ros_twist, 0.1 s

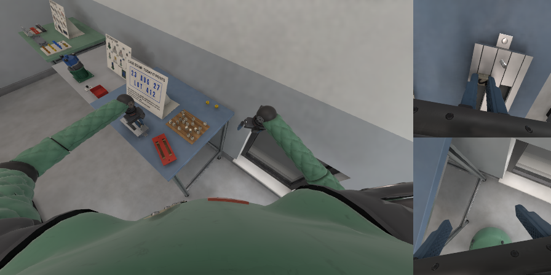R 583 -309 107, 28 8 -96, -18 -98 -13, 110. L 744 387 38, 0 1 -100, -69 72 0, 15. Base. Camera 129 -5 798, 52 -5 -85, -10 -99 0

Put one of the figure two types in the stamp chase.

right_twist: {linear: {x: 0.000, y: 0.000, z: 0.000}, angular: {x: 0.00, y: 0.00, z: 0.00}}
right_gripper: {position: 0.110}
left_twist: {linear: {x: -0.006, y: 0.010, z: -0.005}, angular: {x: -0.07, y: 0.05, z: 0.00}}
left_gripper: {position: 0.030}
cmd_vel: {linear: {x: 0.000, y: 0.000}, angular: {z: 0.00}}
